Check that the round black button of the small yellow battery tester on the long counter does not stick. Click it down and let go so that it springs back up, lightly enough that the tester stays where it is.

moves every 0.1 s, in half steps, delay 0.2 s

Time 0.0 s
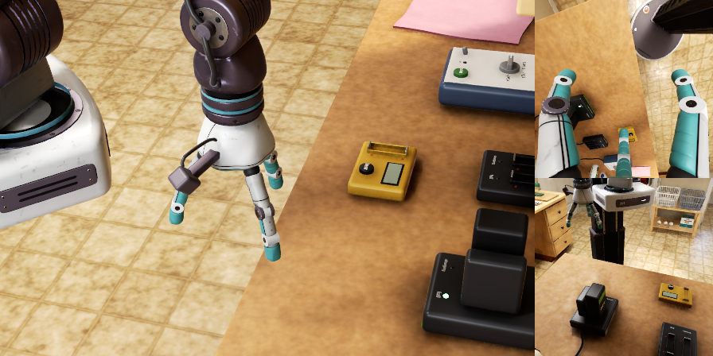C536 R486645432500600500453500588119t500431623i559534623m441534623e457541446

hold
Rt500506503i497498501m503498501
Rt500531508i486492506m514492506
Rt500558506i469482508m531482508
Rt500576491i460477506m540477506
Rt500565480i464479501m536479501
Rt500538482i478487499m522487499
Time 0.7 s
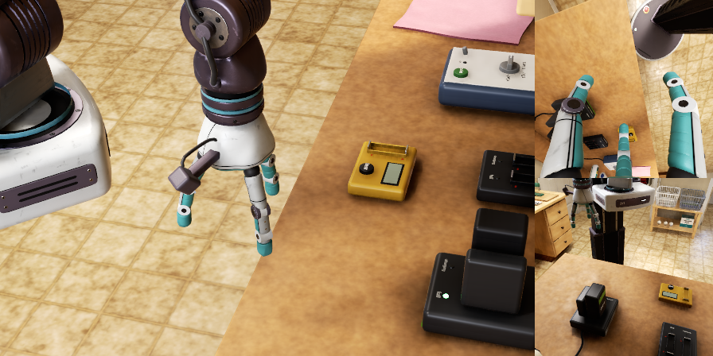C536 R486645432500600500453500588067t500473632i541523630m459523630e457541446

Ri496498500m504498500
Rt500505496i499499500m501499500
Rt500497502i496498493m504498493
Rt500487507i492495478m508495478
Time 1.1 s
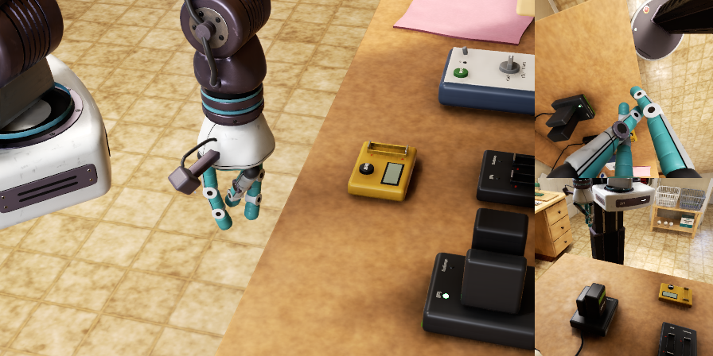C536 R486645432500600500453500588028t500525612i516509631m484509631e457541446

Rt500478511i498499465m502499465
Rt500481508i504503470m496503470
Ri506503479m494503479
Ri500500490m500500490
